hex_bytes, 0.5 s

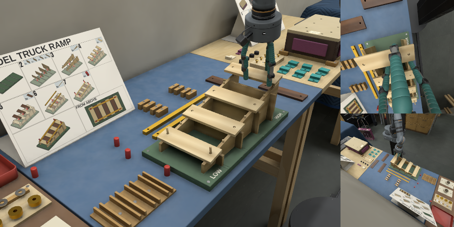R 286 433 992, 13 98 15, 98 -10 -17, 75. Base. Camera 572, 0 50 87, 100 0 0

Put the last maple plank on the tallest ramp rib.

8098048B68008008007C0800800800
